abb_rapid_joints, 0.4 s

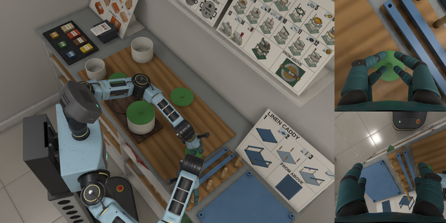R joints 101 62 -79 112 -77 107 143, 420 -250 275, 0 0 -100, 0 100 0, 112, tips 19 -66 131, 19 66 131, -19 66 131, -19 -66 131. L joints 75 16 -88 81 -124 72 -31, 574 5 66, 40 -8 -92, -19 -98 0, 15, tips 19 15 131, 19 -16 131, -19 -15 131, -19 15 131. Torso joints 678. Base. Camera 189 -650 1492, 17 53 -83, 97 -25 4
T_ROB_R: MoveAbsJ [101.4,61.5,-79.4,112.2,-76.8,106.8,143.1], vmax, fine, tool0;
T_ROB_R: g_MoveTo 111.7;
T_ROB_R: Set_thumb [18.6,-65.9,131.1];
T_ROB_R: Set_index [18.6,65.7,131.2];
T_ROB_R: Set_middle [-18.6,65.7,131.2];
T_ROB_R: Set_ring [-18.6,-65.7,131.2];
T_ROB_L: MoveAbsJ [75.4,16.3,-88.3,81.3,-123.8,72.2,-31.4], vmax, fine, tool0;
T_ROB_L: g_MoveTo 15.1;
T_ROB_L: Set_thumb [18.6,15.5,131.1];
T_ROB_L: Set_index [18.6,-15.8,131.0];
T_ROB_L: Set_middle [-18.6,-15.4,130.8];
T_ROB_L: Set_ring [-18.6,15.5,130.8];
Set_torso [678.1];
Set_base [0.0,0.0,0.0];

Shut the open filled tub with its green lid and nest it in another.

T_ROB_L: MoveAbsJ [75.3,16.8,-88.3,81.7,-123.8,72.0,-31.5], vmax, fine, tool0;
T_ROB_L: g_MoveTo 14.7;
T_ROB_L: Set_thumb [18.6,15.1,131.0];
T_ROB_L: Set_index [18.6,-15.9,130.9];
T_ROB_L: Set_middle [-18.6,-15.4,130.9];
T_ROB_L: Set_ring [-18.6,15.4,130.9];
Set_base [-0.1,-0.1,0.0];
